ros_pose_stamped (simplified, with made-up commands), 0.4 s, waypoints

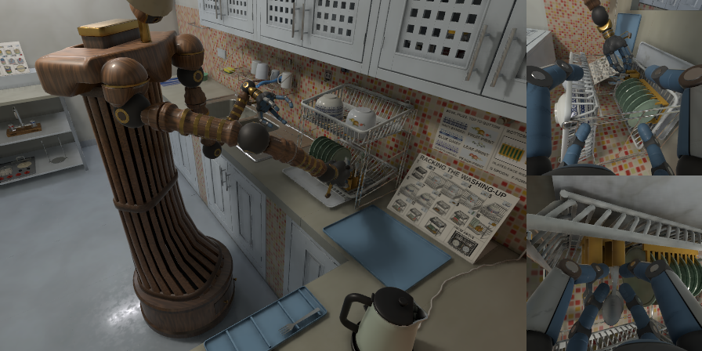R 858 223 120, 28 82 -49, -55 56 62, 30, tips 0 -25 179, 24 0 179, 0 25 179, -24 0 179. L 498 412 322, 78 -55 -32, -61 -53 -59, 130, tips 0 75 179, 74 0 179, 0 -75 179, -74 0 179. Base. Camera 799 -1179 980, -20 82 -54, 97 24 0
right_pose: {position: {x: 0.8576, y: 0.2229, z: 0.1196}, orientation: {x: -0.191, y: 0.842, z: 0.428, w: 0.265}}
right_gripper: {position: 0.0297}
right_thumb: {thumb_x: 0.0000, thumb_y: -0.0247, thumb_z: 0.1789}
right_index: {index_x: 0.0240, index_y: -0.0001, index_z: 0.1787}
right_middle: {middle_x: 0.0002, middle_y: 0.0247, middle_z: 0.1788}
right_ring: {ring_x: -0.0241, ring_y: -0.0001, ring_z: 0.1786}
left_pose: {position: {x: 0.4981, y: 0.4116, z: 0.3218}, orientation: {x: -0.649, y: 0.487, z: -0.584, w: 0.017}}
left_gripper: {position: 0.1296}
left_thumb: {thumb_x: 0.0000, thumb_y: 0.0745, thumb_z: 0.1788}
left_index: {index_x: 0.0742, index_y: 0.0001, index_z: 0.1790}
left_middle: {middle_x: 0.0003, middle_y: -0.0746, middle_z: 0.1789}
left_ring: {ring_x: -0.0742, ring_y: 0.0000, ring_z: 0.1789}
base: {forward: 0.0000, left: 0.0000, turn_left: 0.000}

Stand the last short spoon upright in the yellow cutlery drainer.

right_pose: {position: {x: 0.8625, y: 0.2359, z: 0.1196}, orientation: {x: -0.191, y: 0.842, z: 0.428, w: 0.267}}
right_gripper: {position: 0.0304}
right_thumb: {thumb_x: 0.0000, thumb_y: -0.0242, thumb_z: 0.1786}
right_index: {index_x: 0.0244, index_y: -0.0001, index_z: 0.1788}
right_middle: {middle_x: 0.0002, middle_y: 0.0251, middle_z: 0.1789}
right_ring: {ring_x: -0.0246, ring_y: -0.0001, ring_z: 0.1788}
left_pose: {position: {x: 0.4982, y: 0.4112, z: 0.3219}, orientation: {x: -0.649, y: 0.487, z: -0.584, w: 0.017}}
left_gripper: {position: 0.1301}
left_thumb: {thumb_x: 0.0000, thumb_y: 0.0748, thumb_z: 0.1788}
left_index: {index_x: 0.0749, index_y: 0.0001, index_z: 0.1790}
left_middle: {middle_x: 0.0003, middle_y: -0.0750, middle_z: 0.1789}
left_ring: {ring_x: -0.0749, ring_y: 0.0000, ring_z: 0.1789}
base: {forward: 0.0000, left: -0.0001, turn_left: 0.000}
